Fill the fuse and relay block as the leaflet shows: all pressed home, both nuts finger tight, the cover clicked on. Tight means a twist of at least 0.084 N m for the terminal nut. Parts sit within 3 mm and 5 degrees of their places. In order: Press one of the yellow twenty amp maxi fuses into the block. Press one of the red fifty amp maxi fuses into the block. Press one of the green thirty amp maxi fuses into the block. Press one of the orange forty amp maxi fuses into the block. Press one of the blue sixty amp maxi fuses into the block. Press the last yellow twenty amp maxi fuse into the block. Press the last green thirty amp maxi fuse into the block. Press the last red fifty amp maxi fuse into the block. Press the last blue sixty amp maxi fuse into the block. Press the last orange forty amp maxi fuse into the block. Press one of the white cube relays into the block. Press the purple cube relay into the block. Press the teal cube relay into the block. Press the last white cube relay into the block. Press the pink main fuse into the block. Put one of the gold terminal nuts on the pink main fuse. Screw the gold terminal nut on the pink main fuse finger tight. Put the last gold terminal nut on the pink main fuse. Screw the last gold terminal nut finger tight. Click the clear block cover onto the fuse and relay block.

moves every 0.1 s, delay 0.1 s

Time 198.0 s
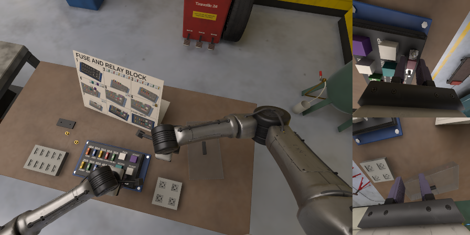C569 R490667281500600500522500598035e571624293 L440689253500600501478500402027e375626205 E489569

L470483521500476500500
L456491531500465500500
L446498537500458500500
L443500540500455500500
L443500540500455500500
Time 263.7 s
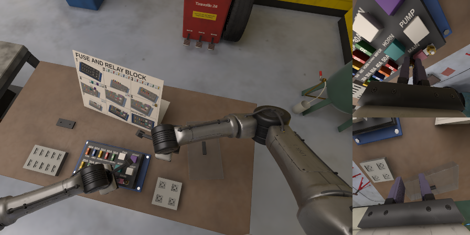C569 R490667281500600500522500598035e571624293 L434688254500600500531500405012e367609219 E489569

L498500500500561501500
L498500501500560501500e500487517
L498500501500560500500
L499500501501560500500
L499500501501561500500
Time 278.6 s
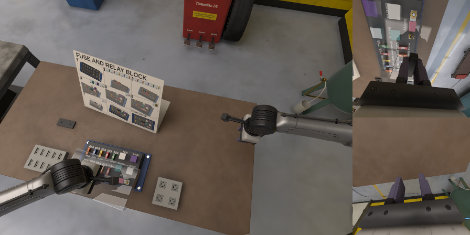C569 R566667296500600500522500598035e638594267 L423668256500600500472500404015e359594214 E489569

L509505537500498500500e511509531
L509510523e510510523
L505513510
L501509502
hold
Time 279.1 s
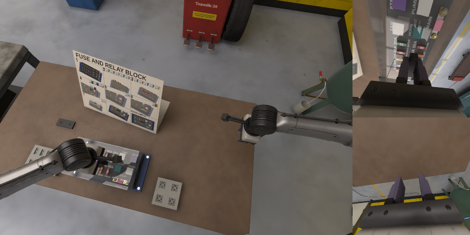C569 R566667296500600500522500598035e638594267 L424672270500600500478500403015e363598224 E489569

hold
hold
L500500500
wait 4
L500505500
L500512500
L500517500
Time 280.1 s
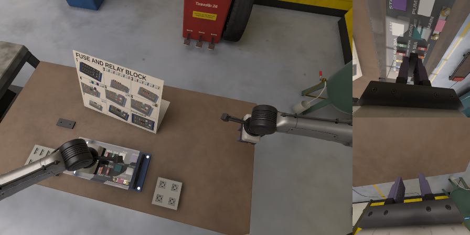C569 R566667296500600500522500598035e638594267 L424674271500600500478500403015e364599224 E489569

L500518500
L500515500
L500511500
L500505500
hold
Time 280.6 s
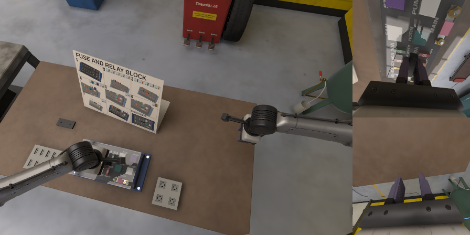C569 R566667296500600500522500598035e638594267 L424682271500600500478500403015e365602225 E489569

hold
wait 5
L499504500
L499508500
L500507500
hold
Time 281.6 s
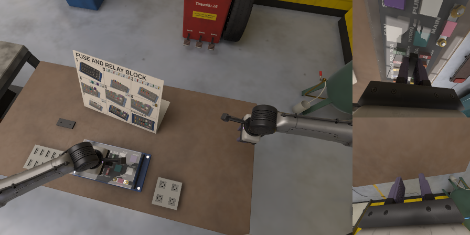C569 R566667296500600500522500598035e638594267 L424683271500600500478500403015e366603225 E489569

hold
hold
L499501500
L499498500
L499497500
hold
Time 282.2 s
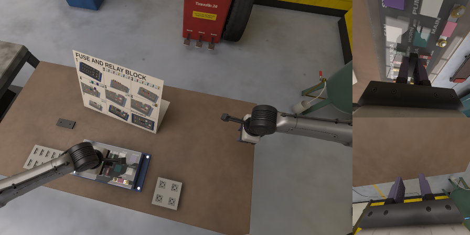C569 R566667296500600500522500598035e638594267 L424683271500600500478500403015e366603225 E489569

hold
L500498500499500500517
hold
hold
hold
hold
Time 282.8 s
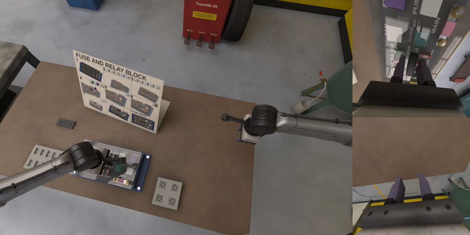C569 R566667296500600500522500598035e638594267 L424683271500600500478500403032e366602225 E489569

hold
L500497500
L499490500
L495479499
L488468498
L476465495
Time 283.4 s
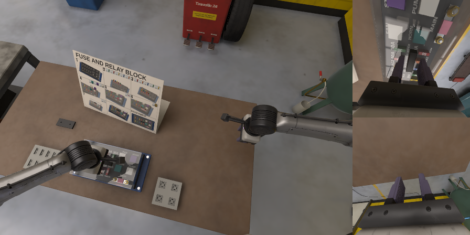C569 R566667296500600500522500598035e638594267 L423677270500600500478500403032e363598223 E489569

L462471492
L454478490
L452482490
L460486493
L473491495
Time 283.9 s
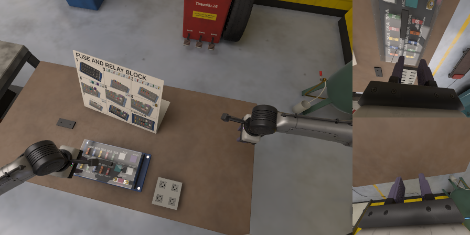C569 R566667296500600500522500598035e638594267 L405664266500600500478500403032e356586209 E489569

L486495497
L495498499
hold
hold
L500500500
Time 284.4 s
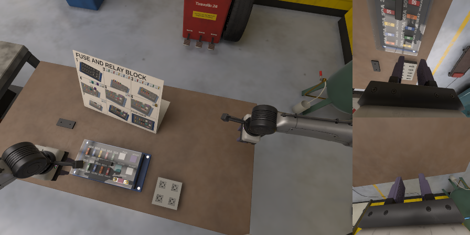C569 R566667296500600500522500598035e638594267 L397661265500600500478500403032e355582203 E489569

hold
hold
hold
hold
hold
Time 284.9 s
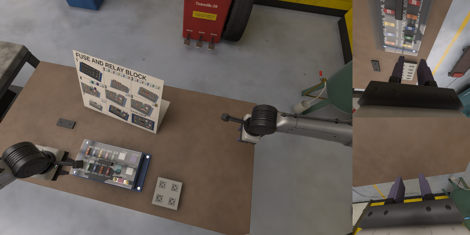C569 R566667296500600500522500598035e638594267 L397661265500600500478500403032e355582203 E489569

hold
hold
hold
hold
hold
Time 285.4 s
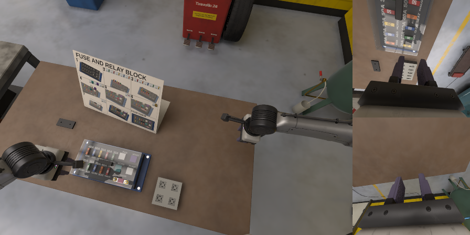C569 R566667296500600500522500598035e638594267 L397661265500600500478500403032e355582203 E489569

done
